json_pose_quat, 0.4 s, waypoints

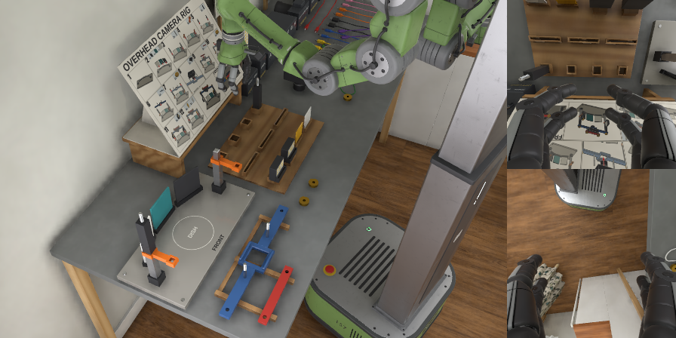R 84 -368 191, 0 0 -100, 98 17 0, 126, tips 18 -74 147, 18 74 147, -18 74 147, -18 -74 147. L 516 226 219, -1 1 -100, -31 95 1, 40, tips 19 28 147, 18 -28 147, -18 -28 146, -18 28 147. Base. Camera -328 1052 1133, 46 -50 -73, -73 -68 0
{"right": {"position": [0.084, -0.368, 0.191], "rotation": [0.002, -0.643, -0.766, 0.002], "gripper": 0.126, "thumb": [0.018, -0.074, 0.147], "index": [0.018, 0.074, 0.147], "middle": [-0.018, 0.074, 0.147], "ring": [-0.018, -0.074, 0.147]}, "left": {"position": [0.516, 0.226, 0.219], "rotation": [0.002, 0.157, -0.988, -0.004], "gripper": 0.040, "thumb": [0.019, 0.028, 0.147], "index": [0.018, -0.028, 0.147], "middle": [-0.018, -0.028, 0.146], "ring": [-0.018, 0.028, 0.147]}, "base": [0.000, 0.000, 0.000]}

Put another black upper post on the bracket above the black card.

{"right": {"position": [0.085, -0.369, 0.191]}, "left": {"position": [0.576, 0.083, 0.155], "rotation": [-0.001, 0.157, -0.988, 0.001], "thumb": [0.019, 0.029, 0.146], "middle": [-0.018, -0.027, 0.146], "ring": [-0.018, 0.027, 0.147]}}
